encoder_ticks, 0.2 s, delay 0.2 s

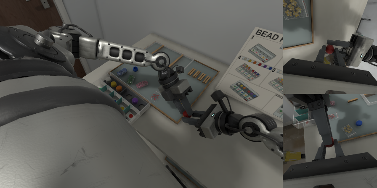R joints 75 14 -110 90 -82 25 -32, 377 128 883, -6 71 -70, 100 9 0, 27. L joints 37 62 -62 110 -80 48 29, 377 146 903, 7 -71 -70, 1 -71 71, 28. Torso joints 476. Base. Head 50 53. Camera 88 57 1341, 39 46 -80, 77 -64 0
2900,2209,799,3068,1116,2328,1686,27,2469,2759,1347,3303,1133,2596,2374,28,476,0,0,2048,2617,2648

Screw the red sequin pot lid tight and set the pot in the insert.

2901,2210,799,3068,1116,2329,1687,17,2445,2752,1377,3303,1121,2611,1810,0,476,0,0,2048,2617,2648
